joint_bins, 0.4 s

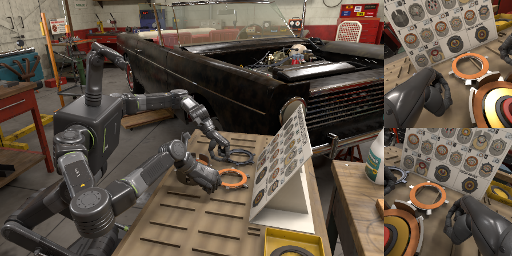R joints 90 56 -75 120 -125 70 -97, 542 -165 37, 5 35 -94, 99 -17 -1, 0, tips 17 42 106, 19 52 107, 7 44 68, -10 41 61, -21 40 55. L joints 98 35 -85 103 62 -60 71, 574 20 34, -6 -34 -94, -99 17 0, 0, tips 17 -42 106, 19 -50 107, 7 -43 69, -10 -41 61, -21 -41 55. Torso joints 149. Base. Camera 589 -1014 642, -11 91 -40, 99 11 -3

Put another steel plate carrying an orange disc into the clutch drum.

128 116 127 96 133 117 107 0 128 128 128 128 128 128 128 128 128 128 128 128 128 128 128 130 111 124 92 136 138 111 0 128 128 128 128 128 128 128 128 128 128 128 128 128 128 128 128 128 128 128
